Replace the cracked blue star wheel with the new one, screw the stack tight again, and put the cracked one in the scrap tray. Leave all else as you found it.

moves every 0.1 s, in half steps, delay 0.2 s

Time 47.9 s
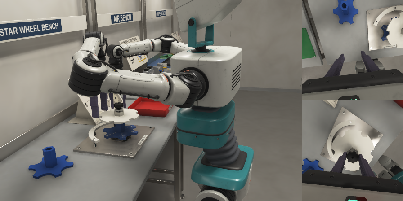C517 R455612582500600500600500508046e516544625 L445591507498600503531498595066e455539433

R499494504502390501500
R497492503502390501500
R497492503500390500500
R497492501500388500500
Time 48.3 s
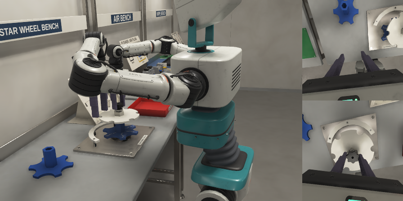C517 R454612582501600500552500585046e516546626 L445591507498600503531498595066e455540433

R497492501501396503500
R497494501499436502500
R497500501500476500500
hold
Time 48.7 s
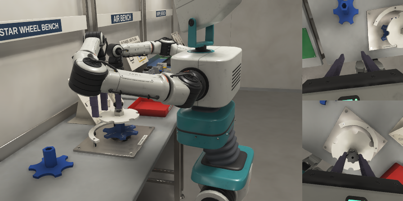C517 R454611581500600500478500598046e516548626 L445591507498600503531498595066e455539433

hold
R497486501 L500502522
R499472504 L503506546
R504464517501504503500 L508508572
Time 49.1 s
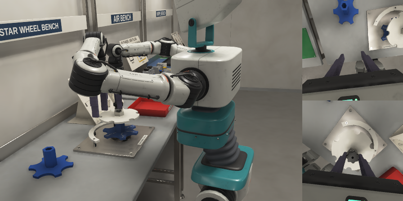C517 R454611581501600500473500596046e515548626 L445591507498600503531498595066e455539433

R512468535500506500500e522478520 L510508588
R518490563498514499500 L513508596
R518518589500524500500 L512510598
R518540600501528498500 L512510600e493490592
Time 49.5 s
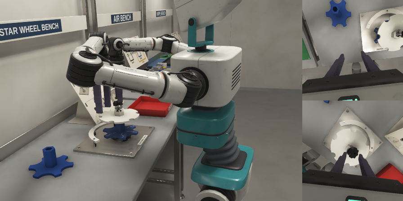C517 R455604585500600500475500597047e518545628 L447592521498600502531499595066e450537446

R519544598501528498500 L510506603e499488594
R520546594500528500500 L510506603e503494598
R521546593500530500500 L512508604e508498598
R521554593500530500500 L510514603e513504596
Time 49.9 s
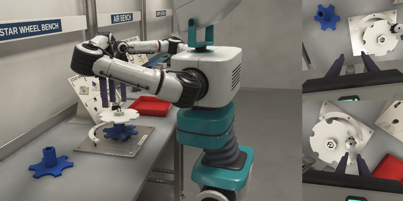C517 R459611605501600500494500600033e528549637 L449594542498600502531499595066e447534467

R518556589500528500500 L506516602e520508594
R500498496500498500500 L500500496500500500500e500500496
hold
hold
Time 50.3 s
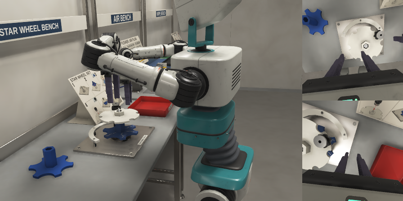C517 R463622626501600499517500599033e537554644 L451597565498600502531499595066e450535490

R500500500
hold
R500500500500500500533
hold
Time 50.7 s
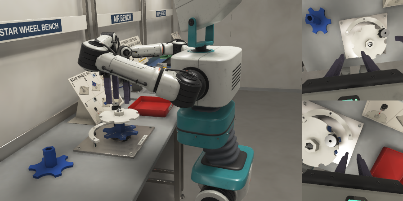C517 R462618620501600500511500599033e535552642 L451595559498600502531499595066e449534484

hold
R499500502
hold
hold
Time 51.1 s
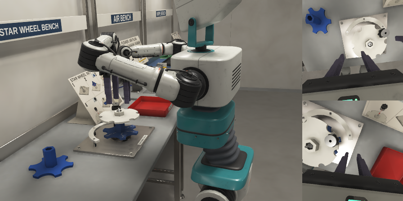C517 R462618620501600500511500599033e535552643 L451595559498600502531499595066e449534484

hold
R498488495501500509500
R496472488502500522500
R497462475504498538500
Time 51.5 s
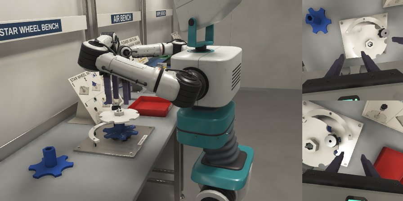C517 R462618620500600500511500599066e535552642 L451596559498600502531499595066e449534484

R497460464505498552500
R498462458505498556500
R497464454505498558500
R497470449505496558500
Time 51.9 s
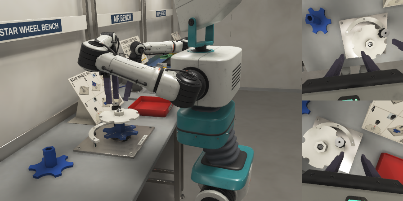C517 R461610614469595503510500600066e547551648 L451595559498600502531499595066e449534484

R496474447503496557500
R492488456502496548500
R487508473502498533500
R487512488501498520500
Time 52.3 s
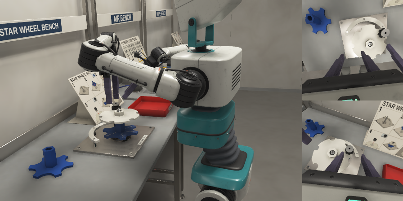C517 R461603603432573505508500600066e561556652 L451595559498600502531499595066e449534484

R493506497
hold
hold
R485512500
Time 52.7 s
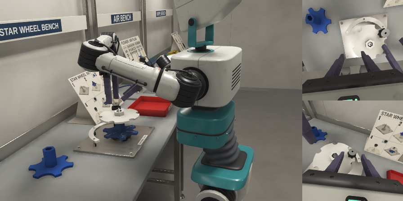C517 R459605601423564505506501600066e563561653 L451595559498600502531499595066e449534484

R468526500
R457536500
R456538502
R465532501e471508492
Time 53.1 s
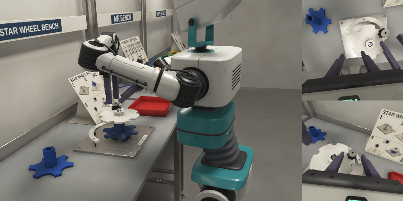C517 R454608601424564504506501600066e560562652 L451595559498600502531499595066e449534484

R476524501
R487510501500500500500
hold
hold
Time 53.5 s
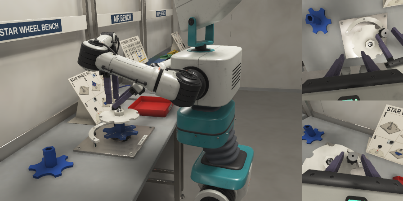C517 R448614601424564505506501600066e554564651 L451595559498600502531499595066e449534484

R500500500500500500460
R500500500500500500460
R500500500500500500460
hold
R499500502500500500462
hold
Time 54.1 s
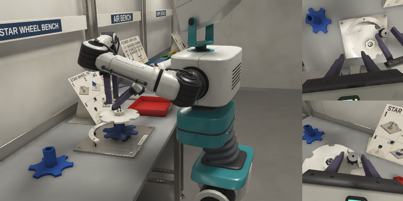C517 R447615601424565504506501600066e553564651 L451595559498600502531499595066e449534484

R500500500
hold
hold
hold
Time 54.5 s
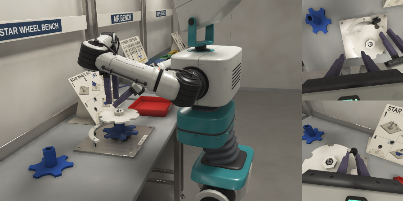C517 R447615601424565504506501600026e553564651 L451595559498600502531499595066e449534484

hold
hold
hold
hold
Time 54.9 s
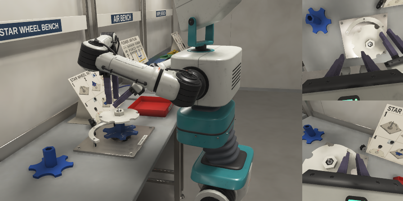C517 R447615601424565504506501600025e553564651 L451595559498600502531499595066e449534484

hold
hold
R501498503500500500523
R502488516
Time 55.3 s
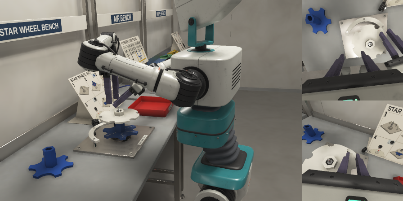C517 R447615601424565504506501600025e553564651 L451595559498600502531499595066e449534484

R499478534499502497500
R480482550499506487500
R462494558498512478500
R452508550495526474500 L498500499
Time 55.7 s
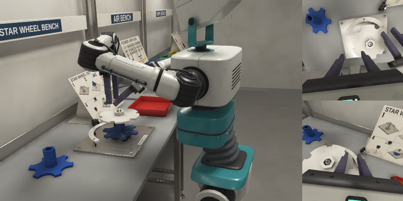C517 R447612605424565505507501600046e555563651 L451595559498600502531499595066e449534484

R453520541494538476500
R455522538494544478500
R456524539494544478500
R456526534491544479500
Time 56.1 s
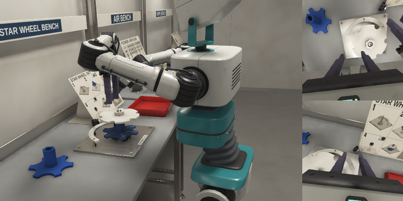C517 R438614616438577514525502597048e543558647 L451595559498600502531499595066e449534484

R456528530490544481500
R458534524488544482500
R460540518488544482500
R467550508487542484500
